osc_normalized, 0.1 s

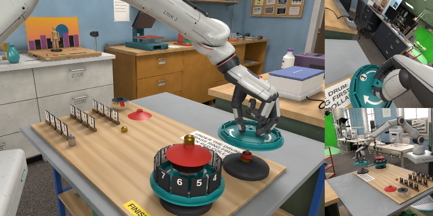R 809 80 150, 1 -1 -100, 82 -57 1, 25, tips 21 43 177, 34 88 179, 9 89 178, -14 60 79, -31 60 72. Base. Camera 335 -515 465, 29 89 -34, 95 -31 2

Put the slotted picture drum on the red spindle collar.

[-0.002, -0.004, -0.075, 0.000, 0.000, 0.000, 0.85, 0.000, 0.000, 0.000, 0.000, 0.000, 0.000, 0.000, 0.000, 0.000, 0.000, 0.000, 0.000, 0.000, 0.000, 0.000, 0.000, 0.000, 0.000]
